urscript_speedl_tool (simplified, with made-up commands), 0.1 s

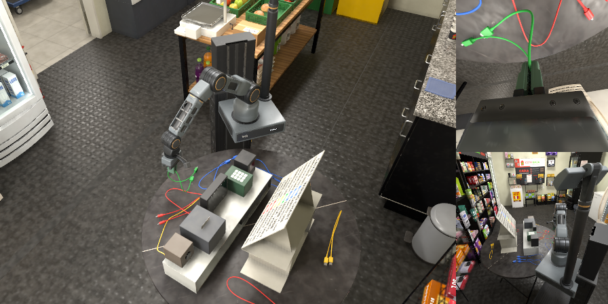R -259 1375 1218, -6 100 -8, -45 -10 -89, 3. Base. Camera 1535, 1 72 70, 100 -1 0

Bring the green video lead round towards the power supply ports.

speedl(in_tool([-0.008, 0.051, 0.068, -0.05, -0.02, 0.11]), a=5)
rq_move(255)
set_base([0.000, 0.000, 0.00])
